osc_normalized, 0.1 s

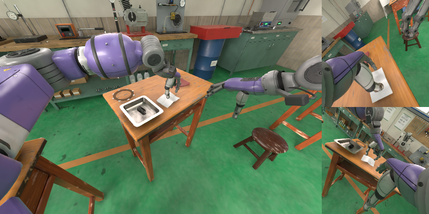R 590 -35 837, 8 19 -98, 41 89 20, 96, tips 15 -12 123, 21 106 124, 4 106 126, -13 106 122. L 625 172 810, 0 0 -100, -96 27 0, 30, tips 17 -17 124, 20 -78 125, 6 -44 74, -10 -41 66. Head 25 42. Camera 220 36 1097, 67 32 -66, 43 -90 0

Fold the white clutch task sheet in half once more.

[0.000, -0.001, 0.000, 0.000, 0.000, 0.000, -1.00, 0.000, 0.000, 0.000, 0.000, 0.000, 0.000, 0.000, 0.000, 0.000, 0.000, 0.000, 0.000, -0.039, 0.071, 0.056, 0.000, 0.002, -0.015, -0.02, 0.003, 0.009, 0.000, 0.000, 0.000, 0.000, 0.000, 0.000, 0.000, 0.000, 0.000, 0.000, 0.000, 0.000]
